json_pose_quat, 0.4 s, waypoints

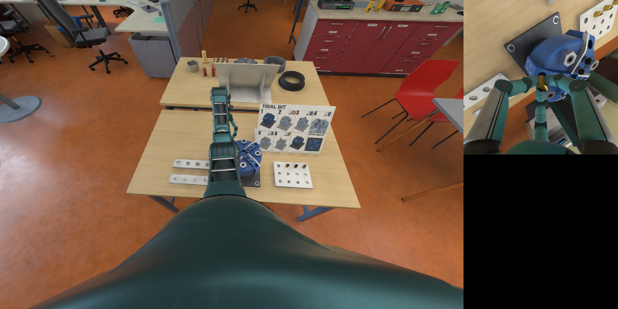R 603 -41 213, -36 -26 -90, -82 -37 44, 13, tips 0 -14 152, 14 8 152, -13 7 152. Camera 99 -7 854, 52 -5 -85, -9 -100 0
{"arm": {"position": [0.603, -0.041, 0.213], "rotation": [0.212, 0.823, -0.520, -0.083], "gripper": 0.013, "thumb": [0.000, -0.014, 0.152], "index": [0.014, 0.008, 0.152], "middle": [-0.013, 0.007, 0.152]}}

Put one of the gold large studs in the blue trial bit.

{"arm": {"position": [0.600, -0.044, 0.207], "rotation": [0.211, 0.824, -0.520, -0.083], "gripper": 0.000, "thumb": [0.000, -0.005, 0.147], "index": [0.001, 0.001, 0.144], "middle": [-0.001, 0.001, 0.145]}}
